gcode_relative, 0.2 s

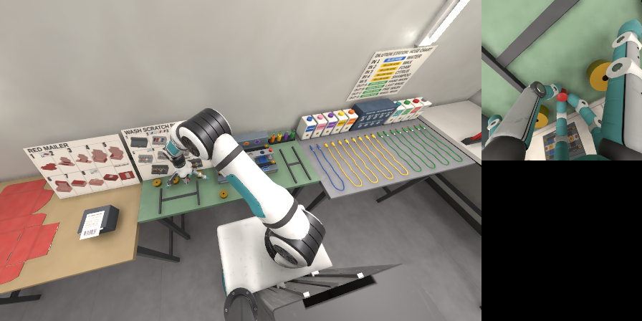R 533 354 16, 0 0 -100, 100 -1 0, 16, tips 0 -15 148, 110 -36 131, 10 14 147, -10 13 148, -113 -37 129. Base. Head -14 54. Camera 13 171 837, 56 -15 -81, -25 -97 0

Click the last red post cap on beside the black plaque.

G91 G1 X0.0 Y0.0 Z0.0 A0.0 B0.0 C0.0 S0.8
M100 (thumb) 0.0 0.1 -1.7
M100 (middle) -1.6 -2.0 -1.6
M100 (ring) -0.4 0.5 -1.8
